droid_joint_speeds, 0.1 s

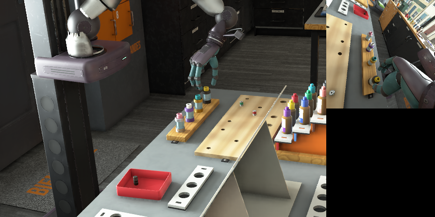R joints -40 49 -27 88 -6 73 138, 493 77 89, 2 0 -100, -48 -88 0, 44, tips 17 18 124, 23 76 125, 6 77 125, -10 41 60, -22 39 55. Torso joints 681. Base. Camera 1266 -1505 733, -48 79 -38, 87 49 -8

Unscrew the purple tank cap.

[0.59, 0.10, -0.13, -0.20, 0.33, 0.33, 0.24, 0.53, 0.000, 0.000, 0.000, 0.000, 0.000, 0.000, 0.000, 0.000, 0.000, 0.000, 0.000, 0.000, 0.004, 0.004, 0.011, 0.002, 0.000, 0.000, 0.00]
